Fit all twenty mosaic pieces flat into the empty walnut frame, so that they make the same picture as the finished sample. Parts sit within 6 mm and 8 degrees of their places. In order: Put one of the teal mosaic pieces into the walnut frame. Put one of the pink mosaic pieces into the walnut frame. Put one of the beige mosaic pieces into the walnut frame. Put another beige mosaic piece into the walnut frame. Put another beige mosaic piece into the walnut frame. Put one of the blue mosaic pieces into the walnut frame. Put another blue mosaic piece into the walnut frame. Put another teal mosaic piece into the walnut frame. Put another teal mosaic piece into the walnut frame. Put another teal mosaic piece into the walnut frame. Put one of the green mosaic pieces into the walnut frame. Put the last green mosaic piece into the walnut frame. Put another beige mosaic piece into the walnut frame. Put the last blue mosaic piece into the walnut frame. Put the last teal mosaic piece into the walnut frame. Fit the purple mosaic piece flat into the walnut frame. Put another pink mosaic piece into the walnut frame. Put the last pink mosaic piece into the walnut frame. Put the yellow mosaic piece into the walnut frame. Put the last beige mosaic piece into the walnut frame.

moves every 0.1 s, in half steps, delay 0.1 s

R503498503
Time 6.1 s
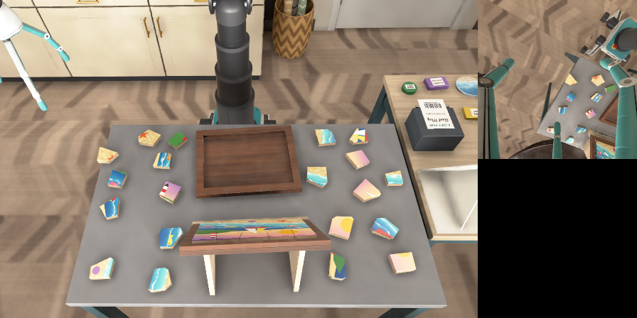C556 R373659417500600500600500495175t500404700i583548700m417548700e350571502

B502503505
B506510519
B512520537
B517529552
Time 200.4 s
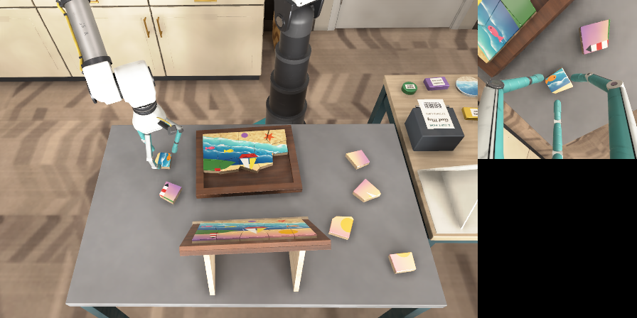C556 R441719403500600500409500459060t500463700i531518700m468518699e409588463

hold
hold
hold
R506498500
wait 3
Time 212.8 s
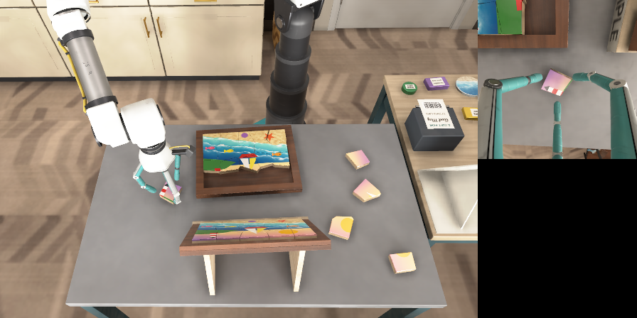C556 R449720375500600501456500410067t500460699i535520699m465520700e415594438

R501516501
R503514503
R502512504
hold
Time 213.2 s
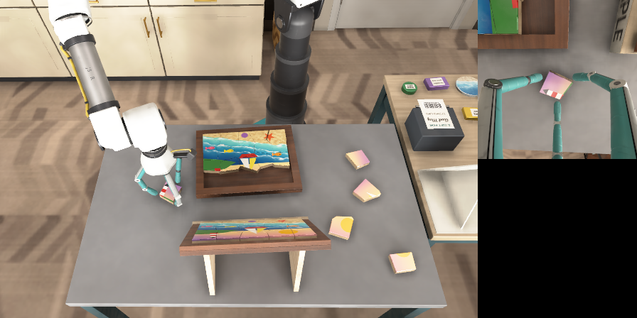C556 R449723374500600501456500410067t500460699i535520699m465520700e415595436

hold
R501498501
Rt500503500i498499500m502499500
Rt500505500i496498500m504497500
hold
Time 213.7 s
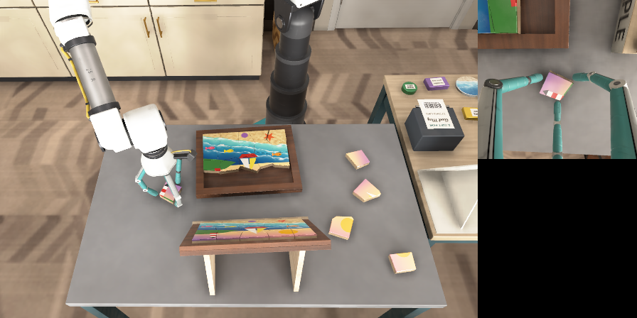C556 R449724374500600501456500410060t500464699i532519699m468518700e415595436

Rt500505500i496498500m504497500
Rt500505500i496498500m505498500
Ri496498500m504498500
Ri497498499m504498499
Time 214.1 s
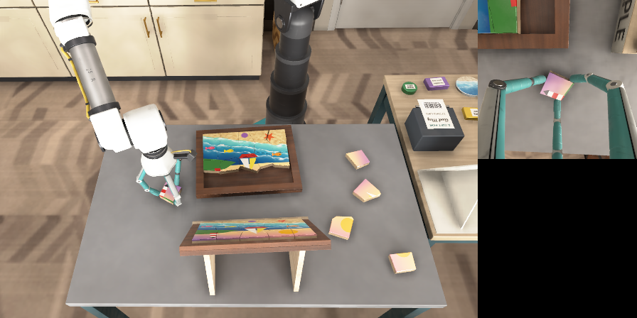C556 R449724375500600501456500410052t500469699i529517699m472516700e415595436

Rt500505499i493496499m507496498
hold
Rt500506499m507496499
Ri493498499m508496499
Rt500503500
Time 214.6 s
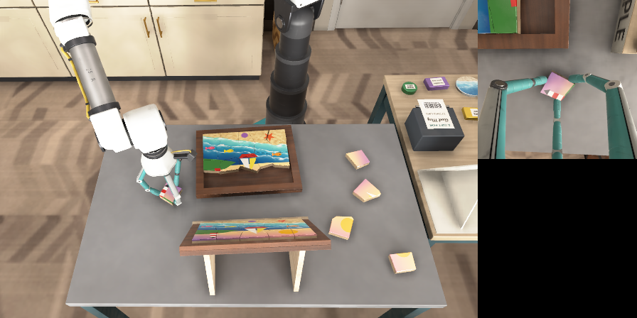C556 R449724375500600501456500410049t500471699i528515699m472515699e415595436

Ri494499499m506497499
Rt500501500i495499499m505498499
R503496503t500500499i497500499m504499499
R501488501t500499500i498501500m503500500e496506507
R501476501500502500500
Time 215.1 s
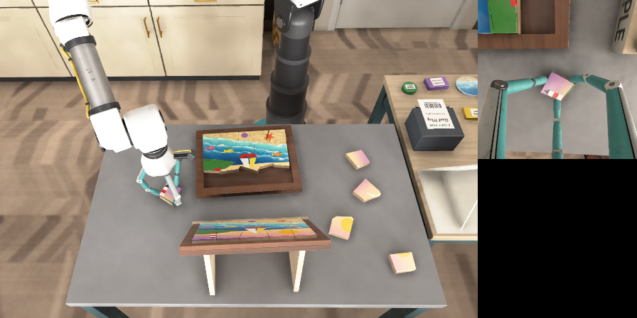C556 R449724375500600501456500410050t500470699i528516699m472516700e415595436

R503462503500506500500t500503499i495497499m506497498
R506456505500512500500t500499500i498499500m502500499
R511458505500524500500i498499500
R516466507500534500500t500498501i497500500
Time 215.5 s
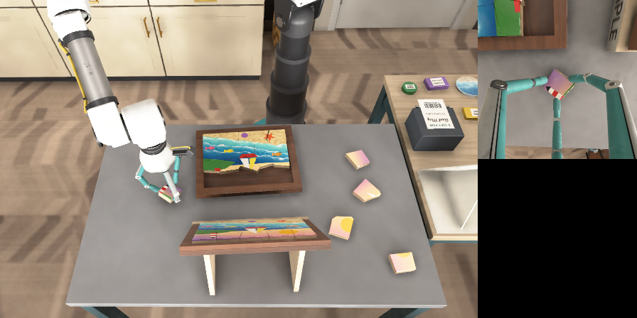C556 R450718375500600500451500413049t500470699i528515700m473515699e414594440

R519474507500542500500
R519480507500544500500m502500500
R519484507500544500500i497499500
R519486507500544500500
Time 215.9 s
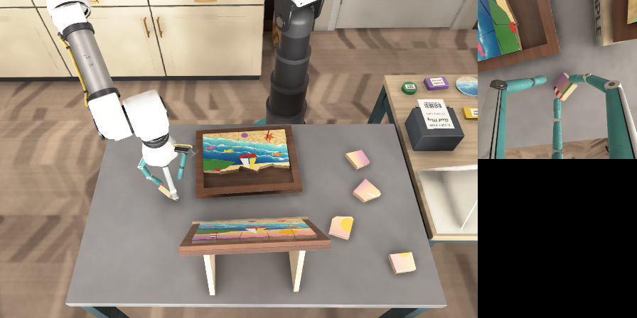C556 R453714376500600501429500430050t500469700i528515700m472516699e413593441

R519488507500544500500i496499499m503499500
R519490507500544500500m504499500e499506501
R519492507500544500500
R519492507500544500500m505499500
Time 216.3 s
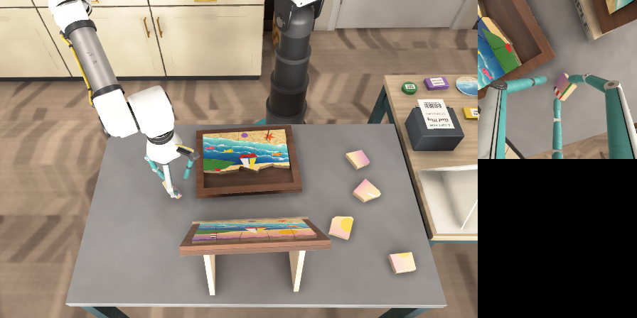C556 R455712376500600501414500448050t500469700i527515700m472516700e413593441

R519494507500544500500
R519496507500544500500
R519496507500544500500i496500500m505499499
R519496507500544500500
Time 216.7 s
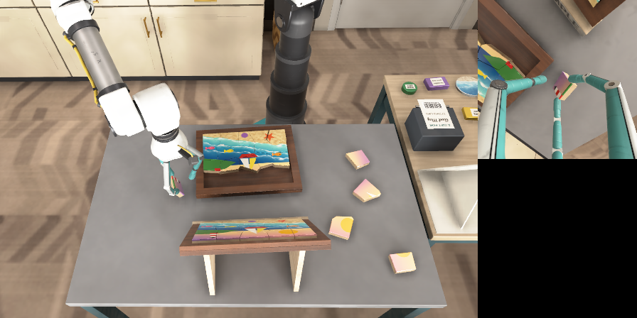C556 R458712377500600501404500473050t500469700i527515700m472516700e414593440

R519498509500542500500
R519498509500542500500i495500499m505499499
R517498508500544500500e501508496
R519496507500544500500
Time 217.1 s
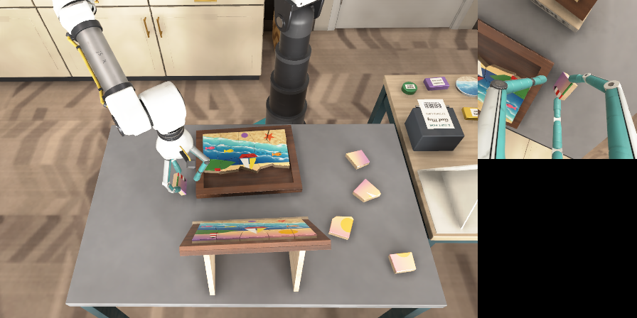C556 R461712378500600501400500499050t500469700i527516700m473515700e414593439

R519496507500544500500m506499498
R519496507500544500500i495499499
R519498507499544501500i494499498
R519498507499544501500
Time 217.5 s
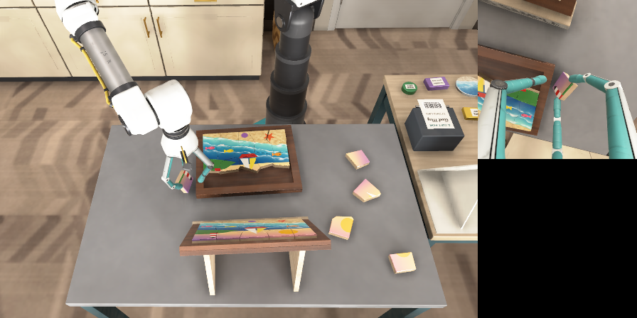C556 R464712379501600501404500526049t500469700i528516700m473515699e414594438

R519498507500544500500
R517498508500544500500i493498499
R519498509500544500500
R520498508500544500500
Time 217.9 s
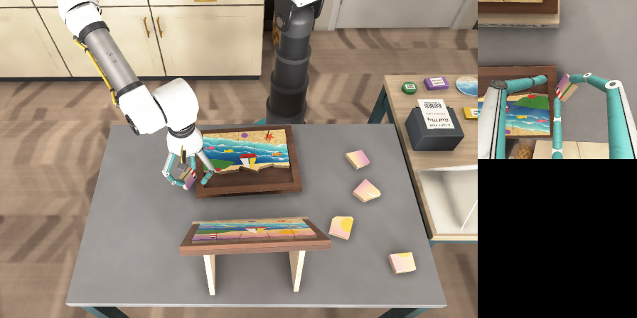C556 R467712380500600500414500551049t500469700i527516699m474515699e415594437

R519498507500544500500e501510496
R519498507500544500500
R517500508500544500500
R519502507500544500500m505500500
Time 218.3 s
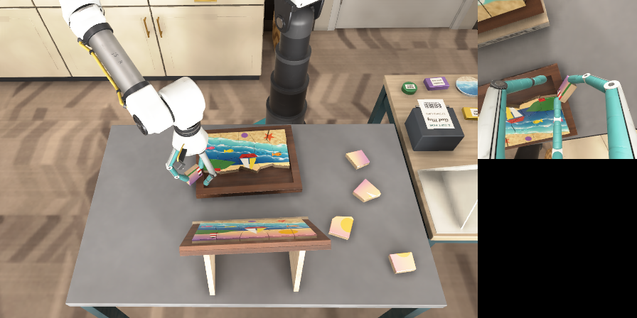C556 R470712381500600500431500572048t500469700i526515699m474515699e415596436

R519504507500544500500m504500500
R519506507500542500500
R519508507500542500500i497500500m500499500
R517508508500544500500m497500500
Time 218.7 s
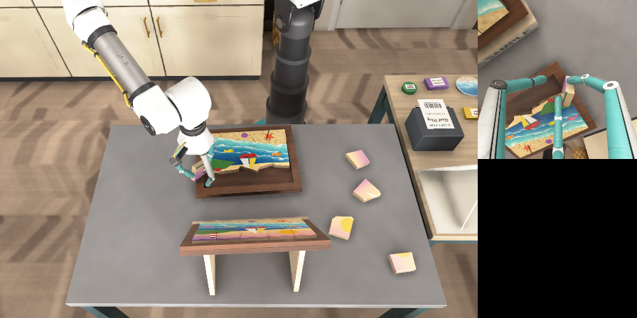C556 R473713381500600500452500588044t500469700i525512699m478515699e416596434

R519512509500544500500i496504500m496500500
R519512512501544499500i494506500
R520512514501542499500i494507501
R519512515501538499500i491512501
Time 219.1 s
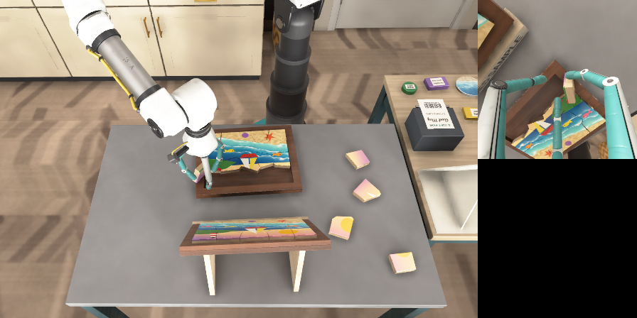C556 R475715382500600499477501597049t500469700i531506699m474515699e417597432

R517508514501530499500i490514501
R512506514501522499500i490516500
R507504513i494514500
Ri496516500
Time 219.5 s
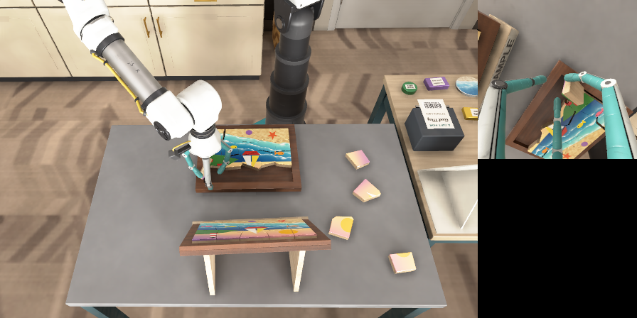C556 R478716382501600500495500600044t500469700i522511699m474515699e418597430

R503500508500502500500i499514501
Ri500515501
Ri500514501
Ri501513501
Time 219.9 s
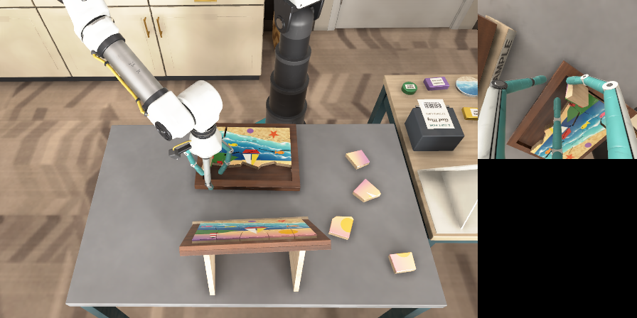C556 R478716382500600499496501600047t500469700i523515699m474515699e418597430

Ri501512501
Ri502511501
R502498510503498500500
R503498511501492501500i502511501
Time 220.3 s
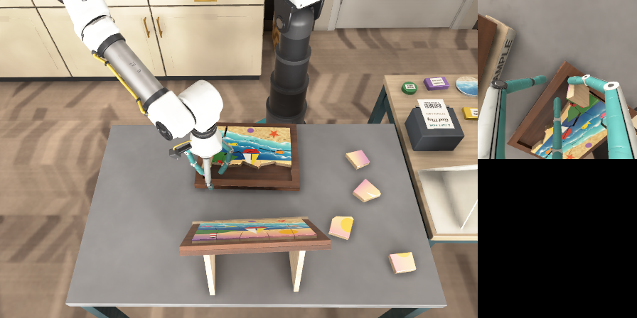C556 R478716382501600499496501600048t500469700i524516699m474515699e418597430

R505500513500484500500i502510501
R505500515500474500500
R505500515501466499500i501509501
R505498515501460499500i501508500
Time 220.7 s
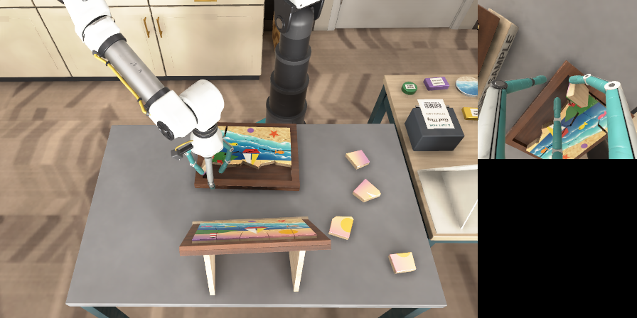C556 R478716384500600500482500598050t500469700i527518700m474515699e418597430

R506498517500458500500
R506498517500456500500i498506500
R506498517500456500500i497505500
R503498517500454500500i496504500
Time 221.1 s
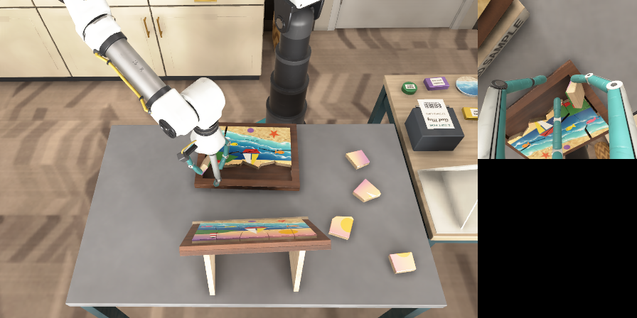C556 R479716385500600500461500592052t500469700i530520700m474515699e418597430

R503500517500456500500i495503500
R502500516500458500500i495502500
R502498513500462500500i495501500
R500498511500470500500i495501500
